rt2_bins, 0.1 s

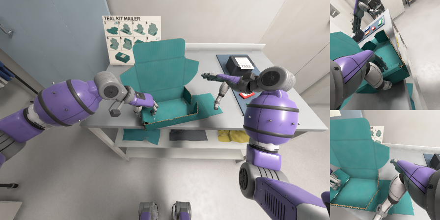R 504 -179 947, -6 57 -82, 100 9 -2, 96, tips 15 -37 106, 27 144 96, 4 152 103, -17 145 97. L 454 86 871, 5 7 -100, -33 94 5, 37, tips 15 -21 125, 23 -73 125, 7 -73 125, -10 -41 65. Base. Head 0 54. Camera 150 0 1327, 58 0 -81, 0 -100 0

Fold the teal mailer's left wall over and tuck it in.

0 129 128 125 141 129 131 0 128 128 128 128 128 128 128 128 128 128 128 128 128 128 128 128 128 128 161 128 128 128 128 128 128 128 128 128 128 128 128 128 128 128 128 128
